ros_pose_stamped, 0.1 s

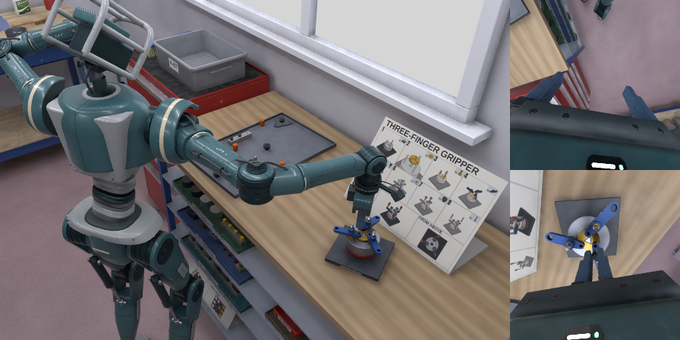R 90 -738 134, 0 0 -100, -100 -1 0, 11. L 331 248 287, 0 0 -100, -42 91 0, 110. Base. Camera -896 -809 1023, 75 29 -60, 36 -93 -1
right_pose: {position: {x: 0.0899, y: -0.7382, z: 0.1342}, orientation: {x: 0.712, y: -0.702, z: 0.000, w: 0.001}}
right_gripper: {position: 0.0105}
left_pose: {position: {x: 0.3309, y: 0.2484, z: 0.2872}, orientation: {x: -0.216, y: 0.976, z: -0.001, w: 0.002}}
left_gripper: {position: 0.1100}
base: {forward: 0.0000, left: 0.0000, turn_left: 0.000}

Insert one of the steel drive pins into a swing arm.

right_pose: {position: {x: 0.0909, y: -0.7378, z: 0.1282}, orientation: {x: 0.712, y: -0.702, z: 0.001, w: 0.001}}
right_gripper: {position: 0.0000}
left_pose: {position: {x: 0.3308, y: 0.2485, z: 0.2871}, orientation: {x: -0.216, y: 0.976, z: -0.001, w: 0.002}}
